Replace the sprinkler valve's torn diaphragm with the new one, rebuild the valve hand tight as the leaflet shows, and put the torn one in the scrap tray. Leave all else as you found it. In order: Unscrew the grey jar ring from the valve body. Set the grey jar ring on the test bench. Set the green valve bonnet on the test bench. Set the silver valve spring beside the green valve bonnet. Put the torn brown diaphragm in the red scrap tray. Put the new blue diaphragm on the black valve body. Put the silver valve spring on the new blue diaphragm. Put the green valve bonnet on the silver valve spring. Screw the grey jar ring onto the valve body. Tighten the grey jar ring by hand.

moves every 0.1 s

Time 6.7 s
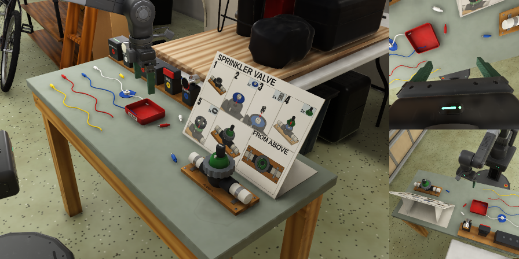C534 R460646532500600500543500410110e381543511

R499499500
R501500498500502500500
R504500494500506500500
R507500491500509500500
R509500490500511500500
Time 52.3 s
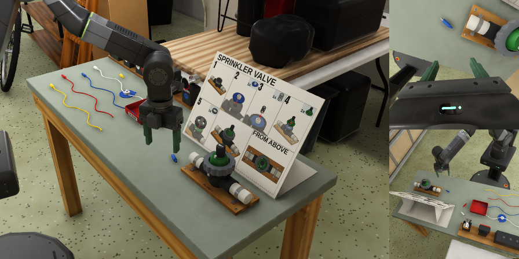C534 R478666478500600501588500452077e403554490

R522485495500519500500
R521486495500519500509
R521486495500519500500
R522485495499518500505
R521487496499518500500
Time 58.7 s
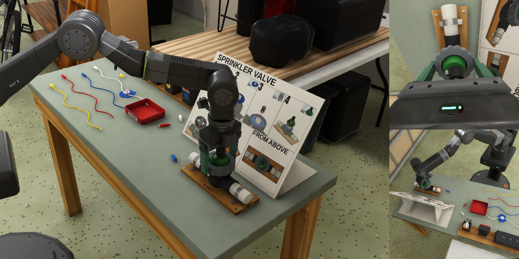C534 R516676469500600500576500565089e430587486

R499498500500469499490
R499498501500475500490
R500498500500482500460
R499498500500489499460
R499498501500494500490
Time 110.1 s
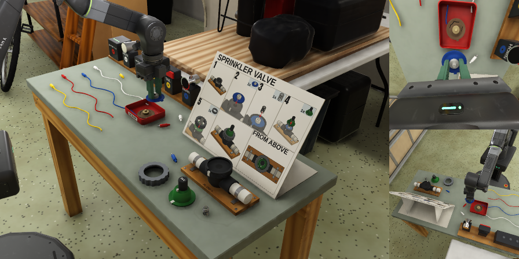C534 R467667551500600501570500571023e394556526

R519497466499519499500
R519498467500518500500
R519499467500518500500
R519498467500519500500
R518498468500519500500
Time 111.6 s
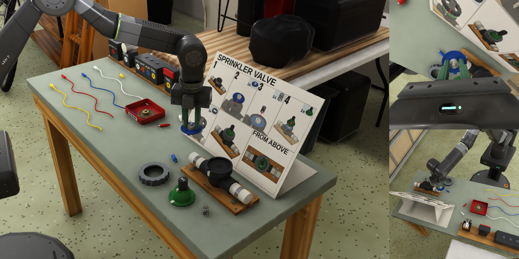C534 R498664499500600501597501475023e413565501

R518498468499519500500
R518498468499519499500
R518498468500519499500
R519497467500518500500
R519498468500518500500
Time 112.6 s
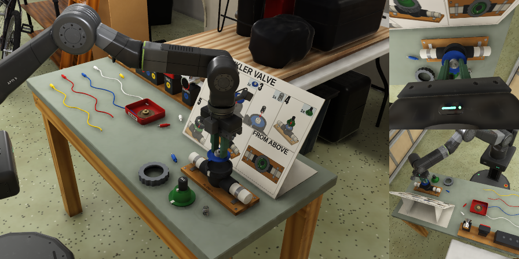C534 R516667469500600500565500424023e428584486

R501515498500504500500
R499513500500502500500
R499510500
hold
R499501500
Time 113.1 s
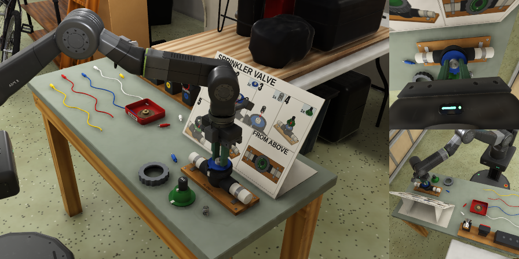C534 R517673469500600500563500422023e429587486

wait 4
R498498501
R498498502
hold
hold
hold
R498500500
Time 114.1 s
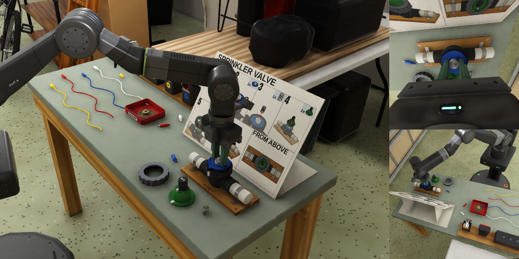C534 R516673469500600500563500422023e429586486

R498501501500501500500
R498501501
R499501502
R499500501
hold
R498499500
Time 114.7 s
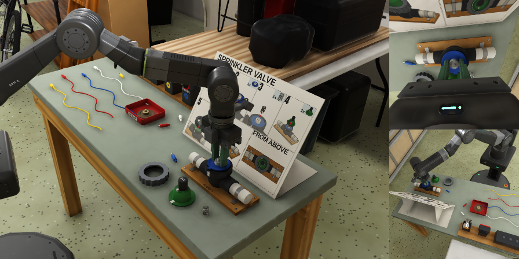C534 R516674469500600500562500421023e429587486

hold
hold
R499499500
R499500500
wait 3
R499499500
hold
R499500500
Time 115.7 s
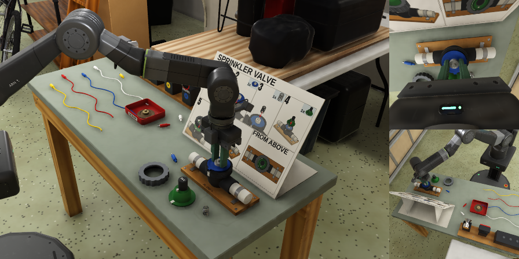C534 R516674469500600500562500421023e429587486

R499500500
R499500500
R499500500
hold
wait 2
R499500501
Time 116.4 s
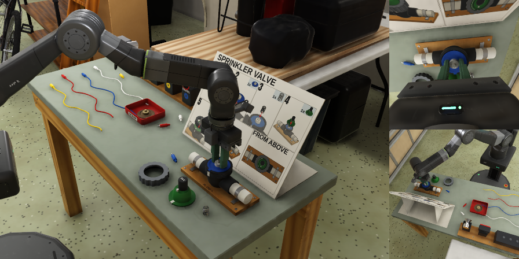C534 R516675469500600500562500421023e430587486

R499501501
R498501501
R498501500
R499501500
R499501500
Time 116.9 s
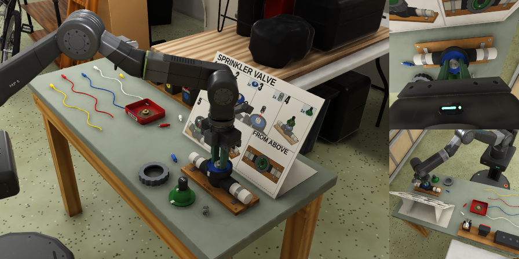C534 R516676469500600500562500421023e430588486

hold
hold
R499501501
R499502500
hold
hold
R499501501
R499500501500500500514
R499500501500500500510
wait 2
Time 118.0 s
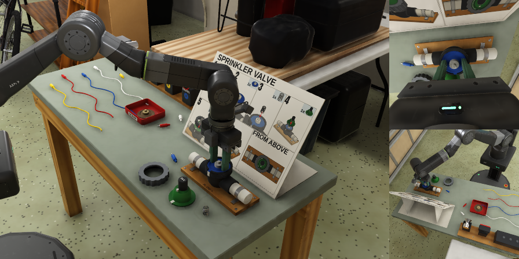C534 R516676469500600500562500421037e430588486

R499499500
hold
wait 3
R499495501
R498490501
R498483501
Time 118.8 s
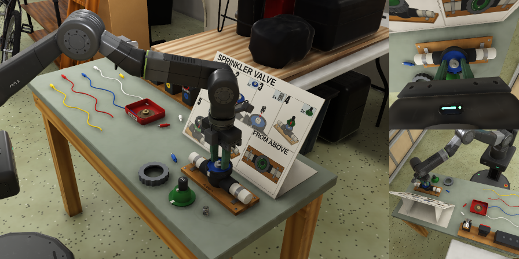C534 R516674469500600500562500421033e430587486

R498480499
R495481491
R492485482
R489493473
R487501467
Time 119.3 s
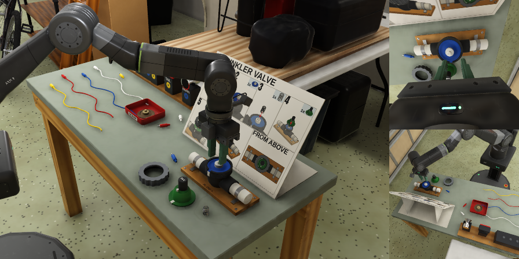C534 R514667462500600500562500421033e427582482

R486505463
R486507462
R488513465
R490520471
R492525482
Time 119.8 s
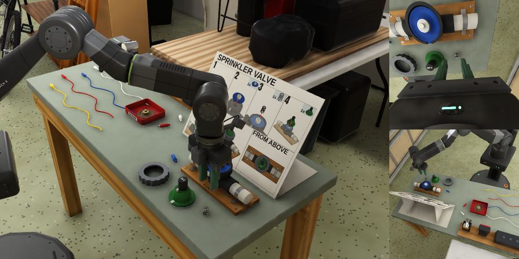C534 R508673444500600500562500421033e426582473

R494526491
R498523497
R499520499
R500515499
R499510500
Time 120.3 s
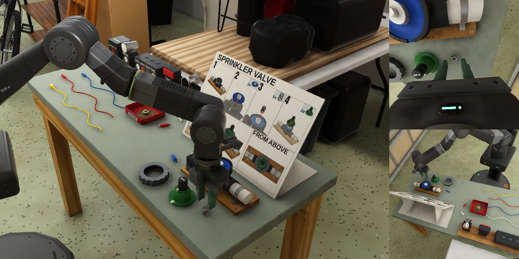C534 R507685441499600500562500421033e428587471

R499505500
hold
hold
hold
R499501500500499500503
R499504500500499500497
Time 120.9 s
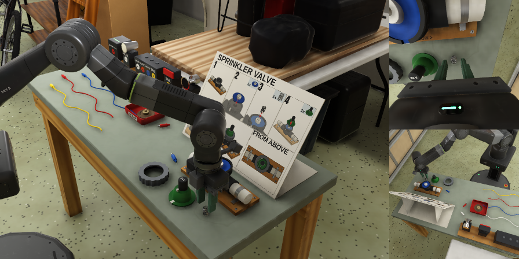C534 R507687441500600500563500422033e429588471

R499506500
R498507501500500499497
R498508501500500499497
R499508500500500500497
R499507500
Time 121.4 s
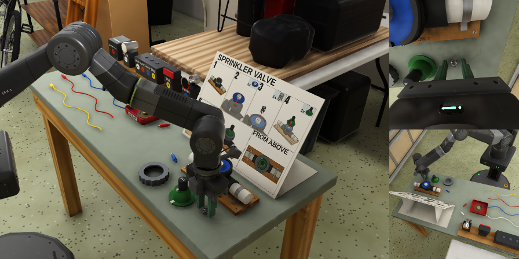C534 R507692441500600500563500422033e430590470

R498505500500500500497
R498502501
hold
hold
R499499500500500500497
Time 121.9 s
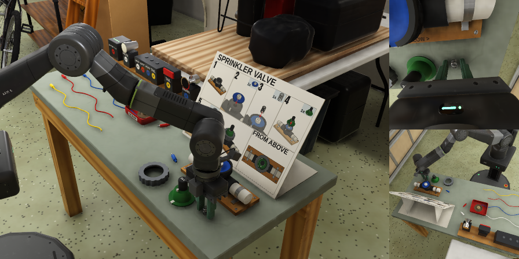C534 R506693441500600500563500422030e430591470

hold
hold
R499498501500500499497
hold
R499499500500500500497
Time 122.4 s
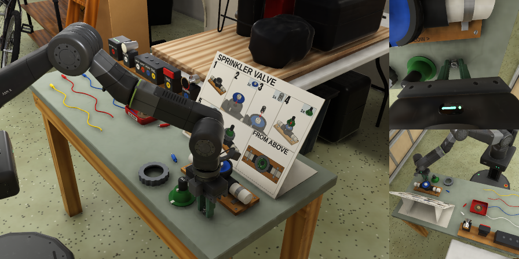C534 R506693441500600500563500422019e430590470

hold
R499499500500500500497
hold
R499498501500500500497
hold
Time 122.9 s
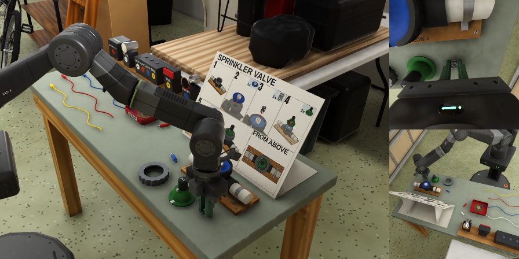C534 R506693441500600500563500422015e430591470

R499499500500500500497
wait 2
R499499501500500500497
R499499501500500500497
R499499501500500500497
R499499500500500499497
R498499500500500499497
R498499500500500500497
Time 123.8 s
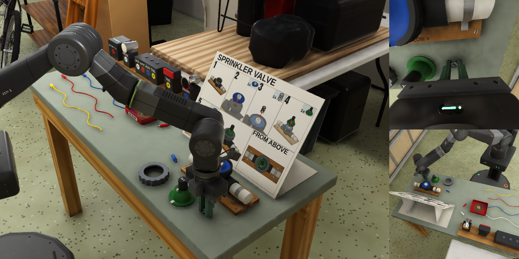C534 R506693441500600501563500422015e430590470

R499498501500500500497
R500495501500500500497
R499490501500500500497
R499486500500500500497
R499483500500500500497
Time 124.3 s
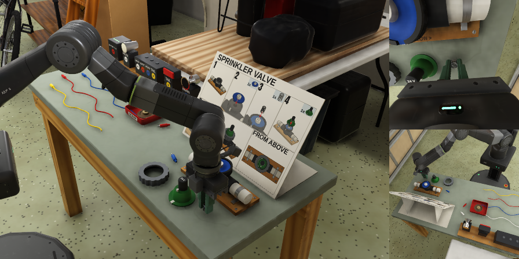C534 R506689441500600501563501422015e429589470

R499479500500500500497
R499475500500500500497
R499472500500500500497
R500470502500500500497
R500467507500500500497
